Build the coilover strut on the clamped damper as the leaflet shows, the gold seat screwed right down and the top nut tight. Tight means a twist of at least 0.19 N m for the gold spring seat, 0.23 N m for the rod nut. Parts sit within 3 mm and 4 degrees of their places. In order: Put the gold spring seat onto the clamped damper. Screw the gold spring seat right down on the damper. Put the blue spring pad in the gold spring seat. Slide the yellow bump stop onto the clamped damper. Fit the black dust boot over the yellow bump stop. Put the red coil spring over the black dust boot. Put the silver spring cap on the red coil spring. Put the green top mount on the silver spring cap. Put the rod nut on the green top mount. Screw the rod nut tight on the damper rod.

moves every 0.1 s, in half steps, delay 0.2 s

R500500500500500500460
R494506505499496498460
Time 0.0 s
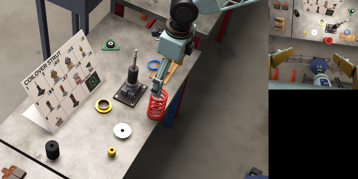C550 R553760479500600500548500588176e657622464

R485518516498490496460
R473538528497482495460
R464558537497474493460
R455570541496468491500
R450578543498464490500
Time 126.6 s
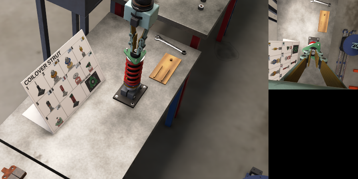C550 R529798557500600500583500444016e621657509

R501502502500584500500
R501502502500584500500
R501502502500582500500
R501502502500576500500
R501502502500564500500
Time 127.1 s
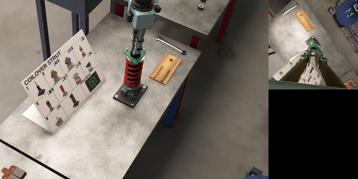C550 R529798557500600500520500402016e621657509

R501502502499540498500
hold
hold
hold
R503502501502500499515
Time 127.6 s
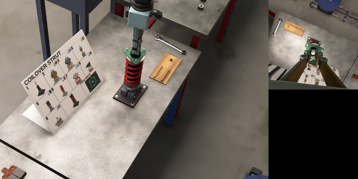C550 R529798557500600499475499403016e621658509

hold
R501502502500498500500
hold
hold
hold
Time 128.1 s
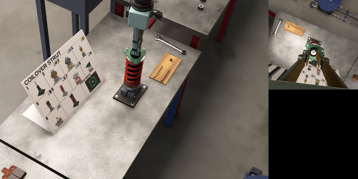C550 R529799557500600500475500403031e621657509

R500498500500490500500
R500500500500466500500
R500500500500442500500
R500500500500426500500
R500498500500420500500
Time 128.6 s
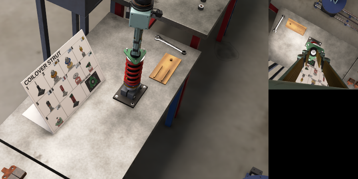C550 R529799557500600500497500400031e621658509

R500498500500416500500
R500500500500416500500
R500502500500416500500
R500500500500416500500
R500500500500416500500
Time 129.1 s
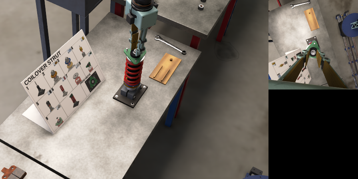C550 R529798557500600500560500420031e621658509

R502500499500416500500
R502500499500416500500
R500500500500416500500
R500500500500416500500
R500500500500416500500
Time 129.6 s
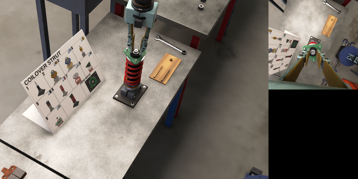C550 R529798557500600500599500485031e621657509

R500498500500416500500
R498498501500418500500
R500500500500418500500
R500502500500416500500
R500500500500416500500
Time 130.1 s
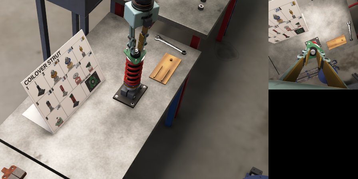C550 R529798557500600500582500558031e621657509

R500500500500416500500
R500500500500416500500
R500500500500416500500
R500500500500416500500
R500500500500416500500
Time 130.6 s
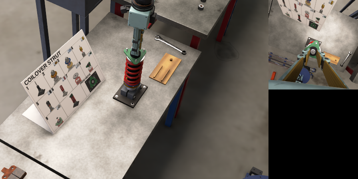C550 R529798557500600500518500598031e621657509

R500500500500416500500
R500500500500416500500
R500500500500416500500
R500500500500416500500
R500500500500416500500
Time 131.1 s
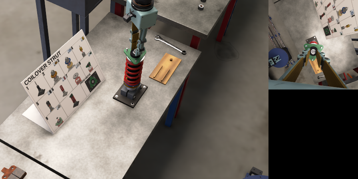C550 R529798557500600500445500583031e621657509

R499500498501416502500
R499500498501416502500
R502500499500416500500
R501502502500420500500
R501502502500428500500
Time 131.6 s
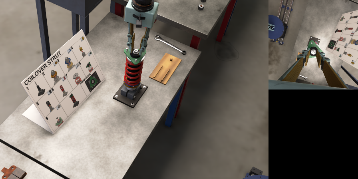C550 R529798557499600500402499521031e621657509

R500500500500444500500
R499500498500470500500
R500500500500492500469
hold
R500500500
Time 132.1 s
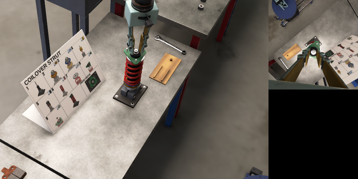C550 R529799557500600500404500473031e621657509

hold
hold
hold
R502500499500506500500
R502498499500528500500
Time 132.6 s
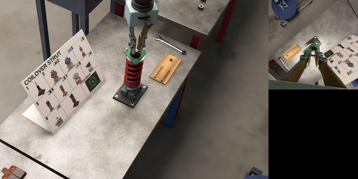C550 R529799557500600500404499474016e621657509

R502498499500552500500
R502500499500572500500
R502500499500580500500
R502500499499584498500
R502500499499584498500
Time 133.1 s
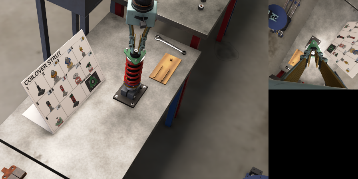C550 R529799557499600500402499521016e621657509

R502500499500584500500
R502500499500584500500
R502500499500584500500
R502500499500584500500
R502500499500584500500
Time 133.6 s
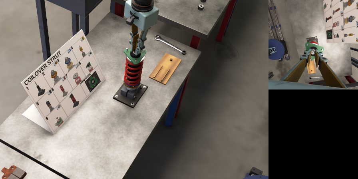C550 R529799557500600500438500579016e621657509

R500500500498586501500
R500500500498584501500
R500500500500584500500
R500500500500584500500
R500500500500584500500
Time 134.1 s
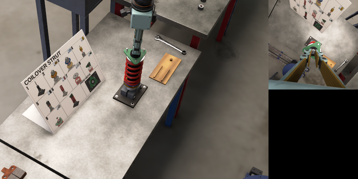C550 R529799556500600500511500599016e621657509

R501500502498584501500
R501500502498584501500
R501500502500584500500
R501500502500584500500
R501500502500584500500
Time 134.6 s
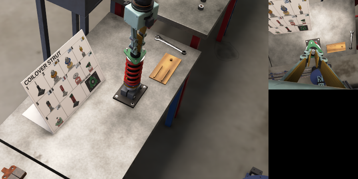C550 R529799556500600500582500558016e621657509

R499500503500584500500
R501500502500584500500
R501500502500584500500
R501500502500584500500
R501500502500584500500
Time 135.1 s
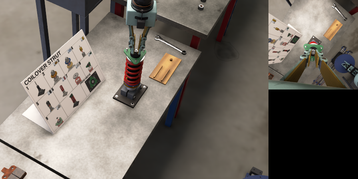C550 R529799556500600500600500492016e621657509

R501500502500584500500
R501500502500584500500
R503500501500584500500
R503500501500584500500
R503500501500584500500
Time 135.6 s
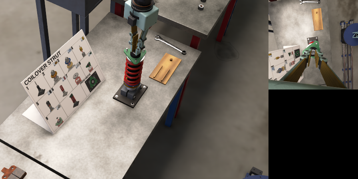C550 R529799557500600500566500425016e621658509

R503500501500582500500
R503500501500582500500
R503500501500574500500
R503500501500560500500
R503500501500536500500
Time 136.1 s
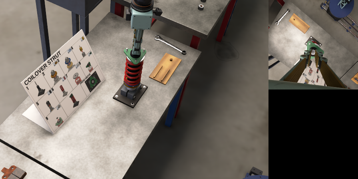C550 R529799557500600500497500400016e621657509

hold
hold
hold
R503500501499498498515
hold
hold
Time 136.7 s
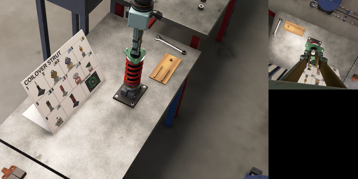C550 R529799557500600500475500403016e621658509

hold
R499500498501488502500
R500498500500464500500
R500496500500440500500
R498498501500426500500
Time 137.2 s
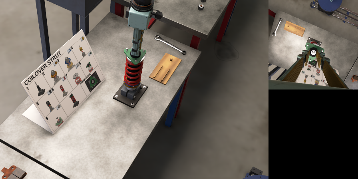C550 R529799557500600500481500402031e621657509

R500500500500418500500
R502500499500416500500
R502502499500416500500
R500500500500416500500
R500500500500416500500
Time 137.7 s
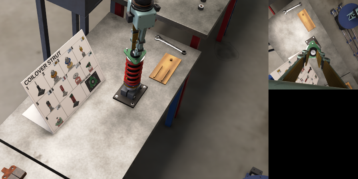C550 R529799557500600500542500409031e621657509

R500500500500416500500
R500498500500416500500
R500500500500416500500
R500500500500416500500
R500500500500416500500
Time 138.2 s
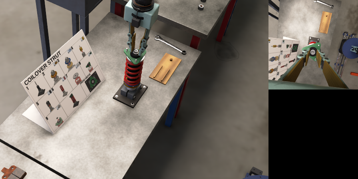C550 R529798557500600500593500464031e621657509

R498500501500416500500
R500502500500416500500
R500500500500418500500
R500498500500416500500
R500500500500416500500
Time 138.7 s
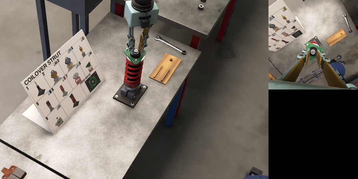C550 R529799557500600500592500539031e621657509

R500500500500416500500
R500500500500416500500
R500500500502416499500
R500500500502416499500
R499498498500418500500
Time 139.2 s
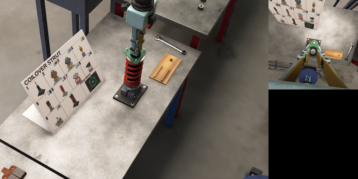C550 R529798557500600500539500592031e621657509

R500498500500416500500
R500500500500416500500
R500502500500416500500
R500502500500416500500
R500500500500416500500
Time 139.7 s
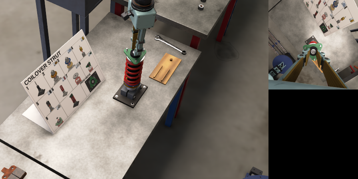C550 R529798557500600500464500593031e621657509

R500498500500416500500
R498498501500416500500
R500500500500416500500
R500500500500416500500
R500500500500420500500
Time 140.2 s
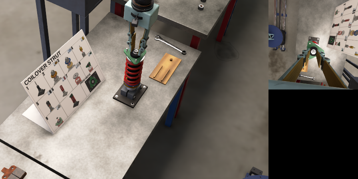C550 R529798557500600500409500542031e621657509

R500500500500430500500
R500500500500448500500
R500500500500472500500
R500500500500492500469
hold
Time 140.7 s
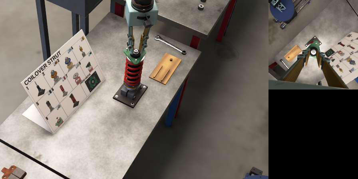C550 R529798557500600500403500477031e621657509

hold
hold
hold
hold
R502500499500508500500
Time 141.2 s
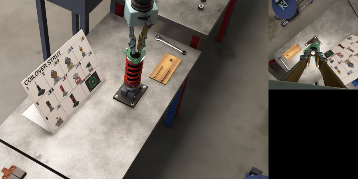C550 R529798557500600500404500473016e621657509

R502500499500532500500
R502500499500556500500
R502500499500572500500
R502500499500580500500
R502500499500584500500
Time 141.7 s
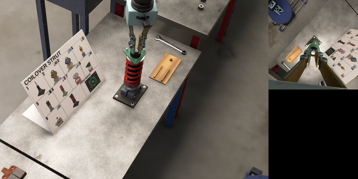C550 R529798557500600500400500494016e621657509

R502500499500586500500
R502500499500586500500
R502500499500584500500
R500500500500584500500
R500500500498584501500
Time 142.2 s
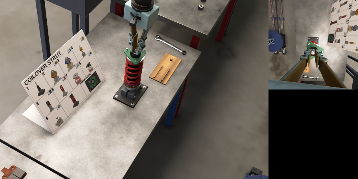C550 R529798557500600501423499564016e621657509

R500500500498584501500
R500500500500584500500
R500500500500584500500
R502500499500584500500
R503500501500584500500
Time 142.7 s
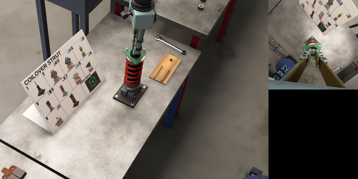C550 R529798556500600500489500599016e621657509

R503500501500584500500
R501500502500584500500
R500500500500584500500
R500500500500584500500
R501500502500584500500
